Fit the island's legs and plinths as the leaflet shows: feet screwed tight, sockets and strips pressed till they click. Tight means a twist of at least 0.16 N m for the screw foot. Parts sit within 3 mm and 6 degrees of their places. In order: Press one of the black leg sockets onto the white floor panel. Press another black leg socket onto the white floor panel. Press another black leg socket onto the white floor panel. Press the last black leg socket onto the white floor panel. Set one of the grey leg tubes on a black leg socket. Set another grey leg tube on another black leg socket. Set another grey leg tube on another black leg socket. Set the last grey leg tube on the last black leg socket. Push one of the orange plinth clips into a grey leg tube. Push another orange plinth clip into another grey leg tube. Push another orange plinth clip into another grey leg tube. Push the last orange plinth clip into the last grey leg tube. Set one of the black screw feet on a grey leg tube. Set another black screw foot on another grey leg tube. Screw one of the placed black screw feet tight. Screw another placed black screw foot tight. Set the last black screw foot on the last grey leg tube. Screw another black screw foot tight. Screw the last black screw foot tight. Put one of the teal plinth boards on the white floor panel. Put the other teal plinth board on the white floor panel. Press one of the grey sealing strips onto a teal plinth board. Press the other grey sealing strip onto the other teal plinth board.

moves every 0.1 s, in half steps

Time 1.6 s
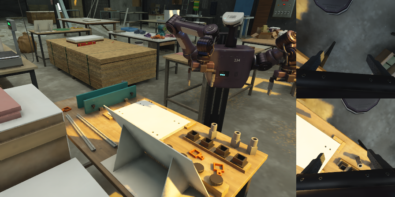C524 R571596510500600500599500488110e541523581 L675603496500600500599500488110e731531546

R500498502 L500498502
R500496502 L500496502
R500492502e502492496 L500492502e498492498
R502482502e500482496 L502482502e498484498
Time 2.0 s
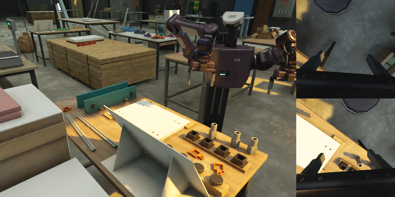C524 R571595510500600500599500488110e541522581 L675602496500600500599500488110e730531546

R502474502e500474494 L502474502e498474496
R500468504e500468494 L500468502e496468496
R500460502e502462496 L500460502e496462498
R500452502e506458496 L500452504e496458498
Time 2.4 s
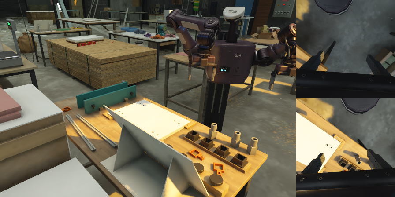C524 R571587510500600500599500488110e541515581 L675594496500600500599500488110e730524546

R502446502e508454499 L500446504e494456500
R502452502e506458496 L500454502e496458498
R500458502e502460496 L502458502e496460498
R500460502e502460496 L502460502e496460496
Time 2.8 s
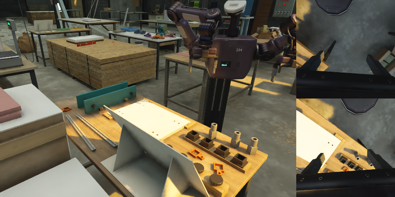C524 R571576510500600500599500488110e542505581 L675584496500600500599500488110e730514546

R500458502e502460496 L500458502e496460496
R500460504e500462494 L500460502e496462496
R500460504e502462494 L500460502e496460498
R500462502e502460494 L500460502e496460498
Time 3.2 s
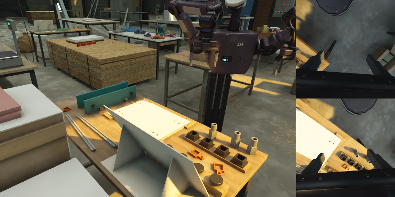C524 R571567510500600500599500488110e542497581 L675575496500600500599500488110e730505546

R502462502e502460494 L500462502e498462496
R502458502e502460496 L502460504e498462496
R500458502e502460496 L502458504e498460498
R500460504e502460494 L500460502e496460496
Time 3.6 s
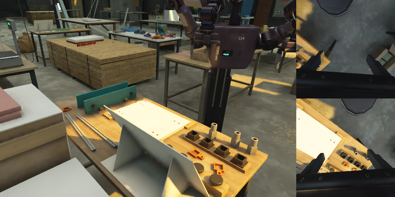C524 R571559510500600500599500488110e542488581 L675566496500600500599500488110e730496546

R500458504e502460494 L500460502e496460496
R500458502e502460494 L500458502e496460496
R502458502e502460494 L500456502e496460498
R502460502e502460494 L502460502e496460498
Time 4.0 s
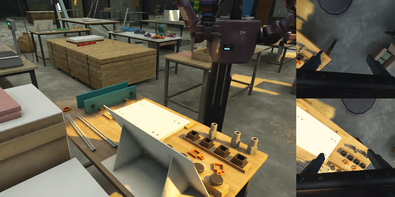C524 R571549510500600500599500488110e542479581 L675557496500600500599500488110e730487546

R500460502e502460496 L502460504e496460498
R500462504e502460494 L500460504e498462496
R502460504e502460494 L500460502e496462496
R502460502e502460494 L502460502e496460496
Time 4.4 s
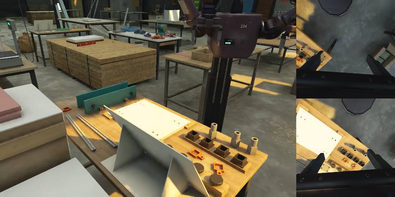C524 R571541510500600500599500488110e542470581 L675548496500600500599500488110e730479546

R500458502e502458494 L500458502e496458498
R500456502e502458494 L500458502e496458496
R500454502e504458494 L500456504e496458496
R500456504e504458496 L500456504e496460498
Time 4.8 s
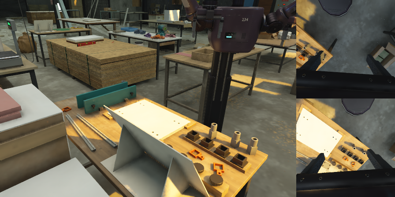C524 R571531510500600500599500488110e542460581 L675539496500600500599500488110e730469546

R500460504e502460496 L502460502e496460498
R502462504e500462494 L502462502e496462496
R502466502e501462492 L500464504e498462494
R500472502e499464492 L500470504e498464494
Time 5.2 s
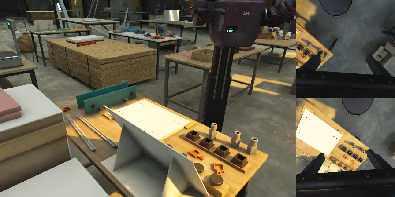C524 R571523510500600500599500488110e541452581 L675531496500600500599500488110e730460546

R500478502e499474492 L500478502e498474494
R500486502e500486494 L500488502e496488496
hold
L502496502
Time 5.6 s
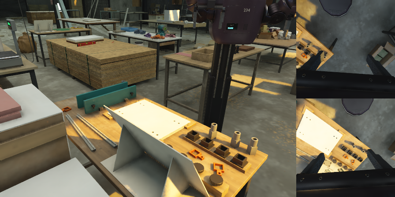C524 R571522510500600500599500488110e541448581 L675529496500600500599500488110e731457546

hold
hold
R502498504
B502498498
B507492492
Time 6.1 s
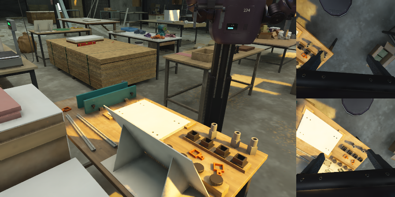C524 R571521510500600500599500488110e541448581 L675529496500600500599500488110e730457546

B513484484
B518477476
B523470470
B528464464
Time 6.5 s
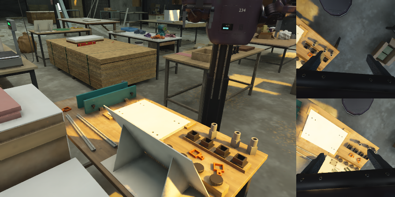C524 R554521509500600500598501481110e528448581 L657529487500600500598500481110e714457533

B532458458
B535454454
B538451451
B539448448
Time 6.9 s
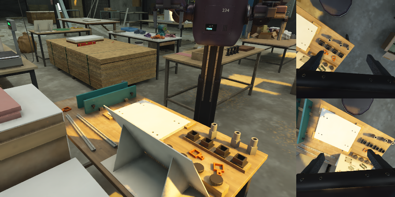C524 R518521509500600500595500468110e503448585 L617529474500600500595500468110e681457511

B540446446
B541446446
B540446446
B539448448
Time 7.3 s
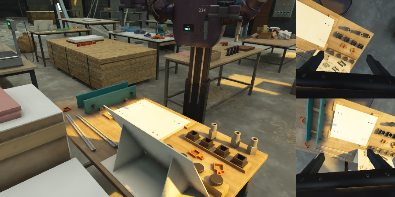C524 R476522517500600500588500453110e474448594 L567529465500600500588500453110e638457492

B537451451
B534456455
B530460460
B526466465
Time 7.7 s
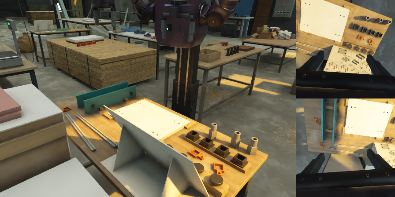C524 R441522529500600500581500441110e451448606 L525529465501600500581500441110e599457482

B522472472
B517479479
B511486486
B505494493
